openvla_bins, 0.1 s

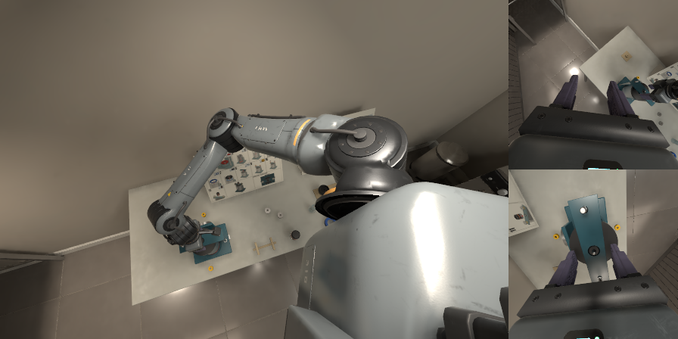R -211 271 765, 0 45 89, 28 86 -44, 62. L -346 404 404, -49 6 87, 56 -74 37, 55. Camera 1049, 0 -44 -90

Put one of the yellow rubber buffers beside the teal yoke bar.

127 124 122 128 125 127 97 128 128 128 128 128 128 148
